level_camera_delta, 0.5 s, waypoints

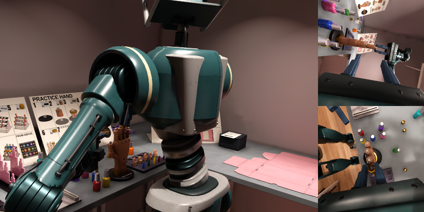R -116 305 1219, -16 96 -21, -80 0 60, 20. L -172 344 1046, 26 0 97, 0 -100 0, 56. Base. Camera 527, 1 18 98, 100 -7 0

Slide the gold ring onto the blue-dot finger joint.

R500508502500500500493 L500500500
